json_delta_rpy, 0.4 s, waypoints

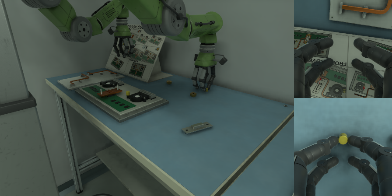R 576 -119 9, 0 0 -100, -100 -1 0, 13, tips 19 -14 147, 18 15 147, -18 15 147, -18 -15 147. L 460 316 108, 0 0 -100, -12 99 0, 29, tips 18 23 146, 18 -22 147, -18 -23 146, -18 23 146. Base. Camera -115 -557 283, 59 70 -39, 76 -65 -1

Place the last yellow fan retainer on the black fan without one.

{"right": {"position": {"x": -0.4, "y": -0.4, "z": 43.1}, "grip": 0.08, "thumb": {"thumb_x": 0.0, "thumb_y": 1.6, "thumb_z": -0.1}, "index": {"index_x": 0.0, "index_y": -1.4, "index_z": 0.0}, "middle": {"middle_x": 0.0, "middle_y": -9.0, "middle_z": 0.1}, "ring": {"ring_x": 0.0, "ring_y": 8.0, "ring_z": 0.0}}, "left": {"position": {"x": -0.3, "y": 0.0, "z": 0.2}, "thumb": {"thumb_x": 0.0, "thumb_y": 0.1, "thumb_z": 0.0}, "index": {"index_x": 0.0, "index_y": -0.2, "index_z": 0.0}, "middle": {"middle_x": 0.0, "middle_y": 0.5, "middle_z": 0.0}, "ring": {"ring_x": 0.0, "ring_y": 0.2, "ring_z": 0.2}}, "base": {"forward": -0.1, "left": 0.0, "turn_left": 0.0}}
